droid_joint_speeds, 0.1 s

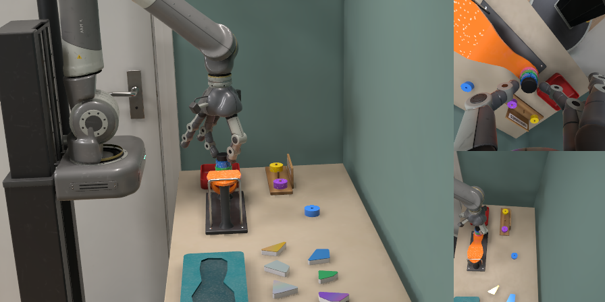R joints -6 -7 -7 137 -17 60 -148, 378 -6 135, -1 0 -100, -67 75 1, 39, tips 0 -33 176, 30 115 165, 0 30 178, -30 120 162. Torso joints 656. Camera 374 -1842 755, 1 95 -32, 100 -2 -4

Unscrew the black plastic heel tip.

[0.00, 0.00, 0.00, 0.00, 0.00, 0.00, 0.00, 0.74, 0.000, 0.000, 0.000, 0.000, 0.011, -0.001, 0.000, 0.000, 0.000, 0.000, 0.000, 0.000, 0.000]
